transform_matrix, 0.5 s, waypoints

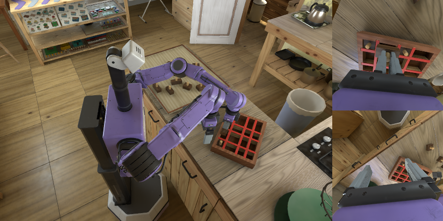R 393 -161 336, 0 0 -100, 0 100 0, 94. L 583 2 137, -1 1 -100, 54 84 0, 14. Base. Camera 180 -664 1067, 6 66 -75, 100 -10 0
right matrix: -1.000 -0.001 0.001 0.393 -0.001 1.000 0.001 -0.161 -0.001 0.001 -1.000 0.336; gripper: 0.094
left matrix: -0.841 0.541 -0.013 0.583 0.541 0.841 0.008 0.002 0.016 -0.001 -1.000 0.137; gripper: 0.014
base: 0.000 0.000 0.000

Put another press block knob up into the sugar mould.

right matrix: -1.000 0.000 0.001 0.392 0.000 1.000 0.001 -0.161 -0.001 0.001 -1.000 0.336
left matrix: -0.841 0.540 -0.001 0.589 0.540 0.841 0.005 -0.002 0.003 0.004 -1.000 0.118; gripper: 0.009
